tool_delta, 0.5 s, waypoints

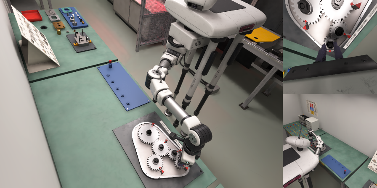R 282 764 338, 0 100 0, 31 0 95, 24. Base. Camera 832, 9 72 69, 99 -13 0

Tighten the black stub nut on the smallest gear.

R500500500501500362500 B500500500
